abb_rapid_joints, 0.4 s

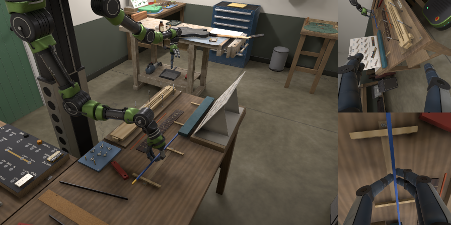R joints -10 14 82 -7 -61 -167, 600 -133 926, -8 0 -100, -100 1 8, 1, tips 0 -9 144, 12 9 146, -12 9 147. L joints 80 47 40 7 -107 -127, 262 715 1049, 47 -71 -52, -47 30 -83, 126, tips 0 75 145, 12 -74 147, -12 -74 147. Torso joints 768. Base. Camera 1050 -846 1787, -38 73 -57, 88 48 2
T_ROB_R: MoveAbsJ [-10.5,14.3,81.9,-7.3,-61.5,-167.4], vmax, fine, tool0;
T_ROB_R: g_MoveTo 0.7;
T_ROB_R: Set_thumb [0.0,-9.1,144.3];
T_ROB_R: Set_index [11.5,8.6,146.3];
T_ROB_R: Set_middle [-11.5,8.7,146.7];
T_ROB_L: MoveAbsJ [80.2,46.9,40.1,6.9,-106.8,-127.4], vmax, fine, tool0;
T_ROB_L: g_MoveTo 126.1;
T_ROB_L: Set_thumb [0.0,75.2,145.4];
T_ROB_L: Set_index [11.5,-74.1,146.5];
T_ROB_L: Set_middle [-11.5,-74.1,146.5];
Set_torso [768.0];
Set_base [0.0,0.0,0.0];

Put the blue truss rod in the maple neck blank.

T_ROB_R: MoveAbsJ [-10.7,13.9,83.3,-7.2,-62.7,-167.4], vmax, fine, tool0;
T_ROB_R: g_MoveTo 0.0;
T_ROB_R: Set_thumb [0.0,3.6,138.5];
T_ROB_R: Set_index [11.5,-2.2,141.7];
T_ROB_R: Set_middle [-11.5,-2.4,142.1];
Set_base [0.1,-0.1,0.0];
